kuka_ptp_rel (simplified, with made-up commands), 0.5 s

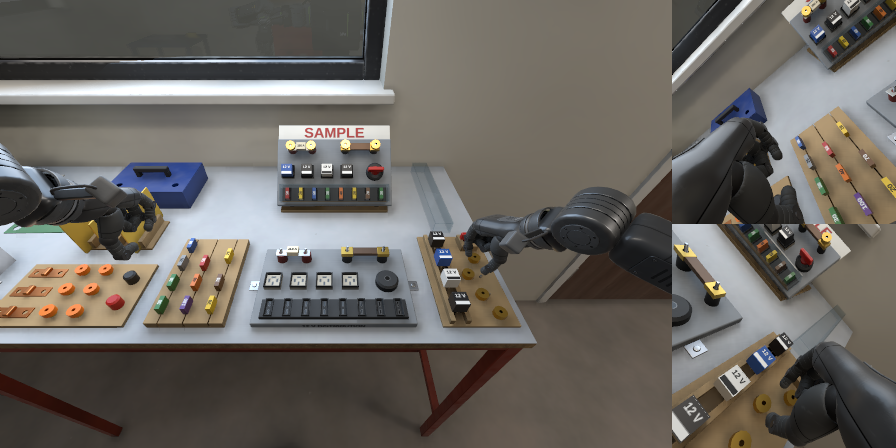R joints 68 71 -67 115 68 -58 26, 471 -292 66, 0 1 -100, 94 34 0, 19, tips 15 23 125, 15 71 126, 6 43 74, -10 40 66, -22 39 59. L joints 89 80 -72 124 71 -75 45, 432 332 164, 0 0 -100, -100 1 0, 19, tips 17 -23 107, 17 -71 108, 6 -43 74, -10 -40 66, -21 -39 60. Torso joints 276. Base. Head 0 40. Camera 102 0 512, 73 0 -68, 0 -100 0

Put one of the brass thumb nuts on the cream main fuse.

R: PTP_REL {A1 -0.11, A2 -0.09, A3 -3.63, A4 -0.43, A5 -2.33, A6 3.23, A7 1.29}
R: GRIP(19.2)
